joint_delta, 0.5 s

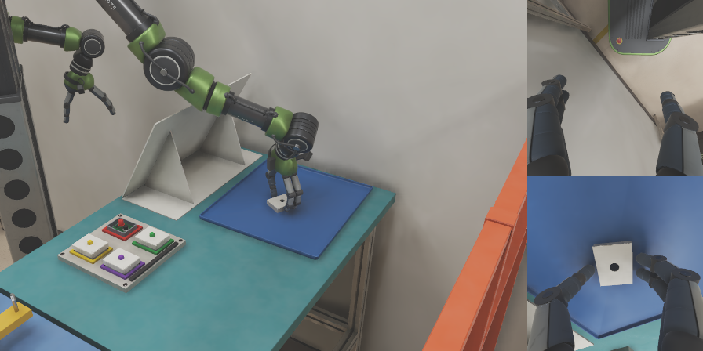R joints 24 30 38 31 -95 48, 545 -369 886, 0 0 -100, 23 -97 0, 59, tips 0 -38 146, 12 37 146, -12 38 146. L joints -4 -49 124 0 -108 -1, 100 219 945, 12 -1 -99, -99 9 -12, 126, tips 0 75 145, 12 -74 147, -12 -74 147. Torso joints 832. Base. Camera 74 -1545 1695, 29 81 -50, 94 -33 1

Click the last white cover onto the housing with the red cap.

R500507480499511494494t500505500i500495500m500495500 B500500500
